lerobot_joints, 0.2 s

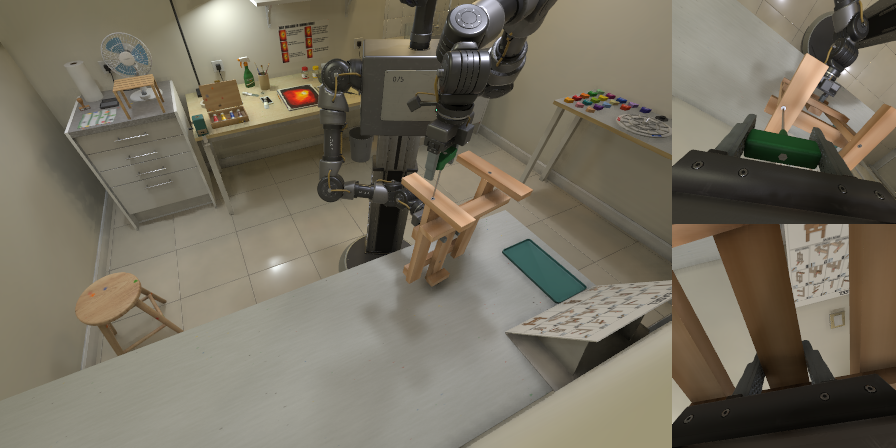R joints 27 7 -89 100 53 -23 13, 480 115 251, 83 56 2, -56 83 0, 48. L joints 142 -10 -134 77 -48 61 -132, 535 8 549, 0 2 -100, -75 66 1, 75. Torso joints 886. Base. Camera 1135 -186 975, -69 -6 -73, -7 100 -2
{"right_j1.pos": 26.6, "right_j2.pos": 7.5, "right_j3.pos": -88.9, "right_j4.pos": 100.5, "right_j5.pos": 53.3, "right_j6.pos": -22.9, "right_j7.pos": 13.1, "right_grip.pos": 43, "left_j1.pos": 141.7, "left_j2.pos": -9.9, "left_j3.pos": -134.1, "left_j4.pos": 77.0, "left_j5.pos": -47.8, "left_j6.pos": 60.7, "left_j7.pos": -131.7, "left_grip.pos": 68, "t1.pos": 885.7, "forward.pos": 0.0, "left.pos": 0.0, "turn_left.pos": 0.0}

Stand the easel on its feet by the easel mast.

{"right_j1.pos": 26.5, "right_j2.pos": 7.7, "right_j3.pos": -89.0, "right_j4.pos": 100.4, "right_j5.pos": 52.9, "right_j6.pos": -23.3, "right_j7.pos": 13.3, "right_grip.pos": 34, "left_j1.pos": 139.2, "left_j2.pos": -9.9, "left_j3.pos": -130.2, "left_j4.pos": 73.5, "left_j5.pos": -57.1, "left_j6.pos": 59.9, "left_j7.pos": -110.7, "left_grip.pos": 59, "t1.pos": 885.6, "forward.pos": 0.0, "left.pos": 0.0, "turn_left.pos": 0.0}
